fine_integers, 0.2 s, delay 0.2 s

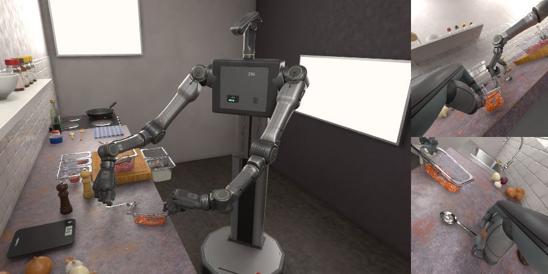R 713 -449 20, 0 0 -100, 89 46 0, 10, tips 20 36 128, 21 76 129, 7 52 88, -11 48 79, -26 46 71. L 719 -143 63, 17 -69 -71, -24 67 -71, 0, tips 18 -45 147, 19 -65 149, 7 -53 74, -12 -51 67, -26 -50 60. Camera 1582 399 722, -87 -37 -32, -39 92 0
71267,-44887,1984,-16293,-26806,-28,1000,2049,3595,12794,2109,7582,12934,749,5167,8846,-1141,4825,7878,-2553,4650,7054,71891,-14285,6313,-4493,28087,-11747,0,1835,-4502,14748,1932,-6515,14916,740,-5334,7436,-1178,-5109,6662,-2596,-4954,6048

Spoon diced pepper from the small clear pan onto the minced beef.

71437,-44835,827,-16209,-26929,28,981,2050,3625,12792,2080,7511,12939,668,5172,8839,-1143,4832,7903,-2532,4650,7056,71892,-14299,6294,-4493,28075,-11779,2,1991,-5309,14525,2146,-5406,14508,732,-5286,7512,-1212,-5056,6676,-2516,-4870,6095
